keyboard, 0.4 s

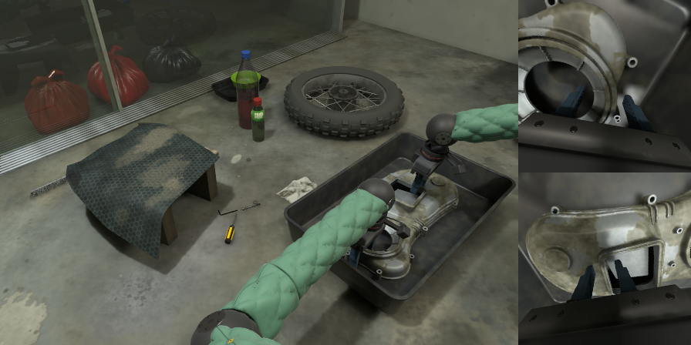R 458 786 894, -8 99 7, -69 0 -73, 36. L 254 843 683, -2 100 -2, -68 -3 -73, 69. Camera 870, -2 63 78, 100 3 0

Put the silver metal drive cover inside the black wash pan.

R> r29 z40 L> d1 r39 w2
